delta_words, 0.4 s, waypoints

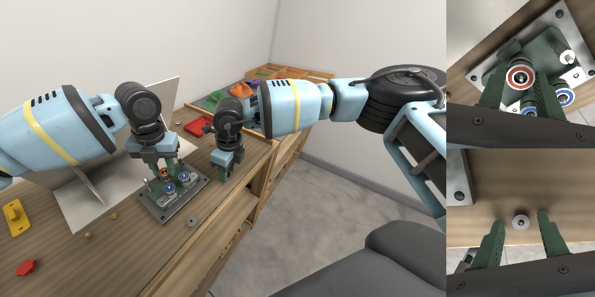R 14 399 331, 0 100 0, 49 0 87, 42. L -170 352 301, 1 100 0, 100 -1 1, 34. Base. Camera 1291, 0 66 75, 100 0 0

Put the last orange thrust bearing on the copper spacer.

R right 0 L left 1 down 8 tipaway 0 close 33 B500500500
